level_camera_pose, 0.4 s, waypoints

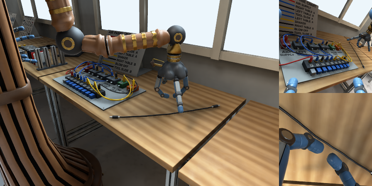R 146 426 821, 0 100 0, 99 0 12, 16, tips 0 -18 163, 146 0 158, 0 18 163, -146 0 157. L -663 261 1172, 98 -1 19, 5 -95 -32, 195, tips 0 110 179, 110 0 179, 0 -109 179, -109 0 179. Camera 505, 0 44 90, 100 0 0
R537606455500600500599500512016t500500500i500500500m500500500r500500500 L334565543598499519505405468195t500500500i500500500m500500500r500500500

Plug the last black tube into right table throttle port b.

R553607458500600500594500465016m500500499 L334565543598498519505405468195t500501500r499500500
